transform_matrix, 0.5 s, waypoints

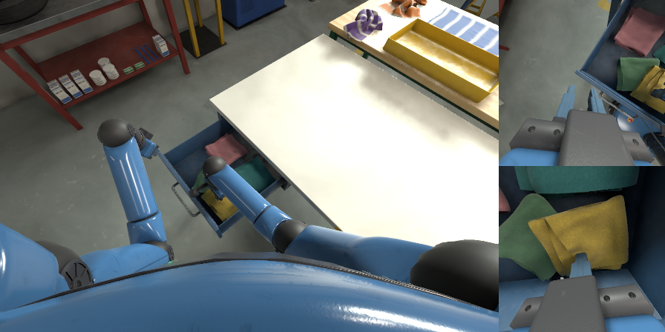R 415 120 693, -4 5 -100, -74 -68 0, 0. L 511 336 891, 39 6 -92, -45 -86 -25, 28. Base. Head 0 62. Camera 95 0 1544, 47 0 -88, 0 -100 0
right matrix: 0.675 -0.737 -0.040 0.415 -0.735 -0.676 0.051 0.120 -0.064 -0.005 -0.998 0.693; gripper: 0.000
left matrix: 0.804 -0.449 0.390 0.511 -0.509 -0.859 0.061 0.336 0.307 -0.247 -0.919 0.891; gripper: 0.028
base: 0.000 0.000 0.000
head: 0.000 1.078

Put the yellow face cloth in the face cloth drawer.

right matrix: 0.675 -0.737 -0.041 0.433 -0.735 -0.676 0.051 0.138 -0.065 -0.004 -0.998 0.691
left matrix: 0.804 -0.449 0.389 0.511 -0.509 -0.859 0.061 0.336 0.307 -0.247 -0.919 0.891
